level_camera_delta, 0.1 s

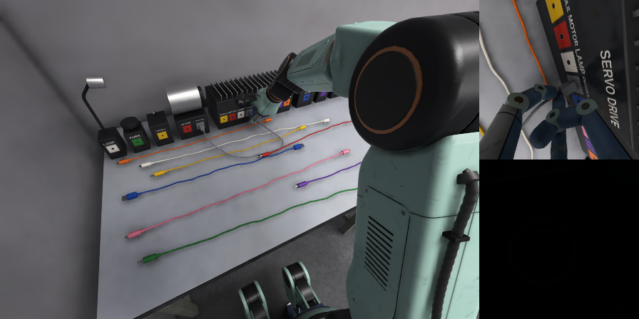R 54 412 590, -34 82 46, 41 -32 86, 10, tips 0 -11 147, -18 -10 95, -6 3 143. Base. Camera 466, 0 75 67, 100 0 0

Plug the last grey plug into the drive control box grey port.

R499499503500500500490t500501499i500500501m506497497
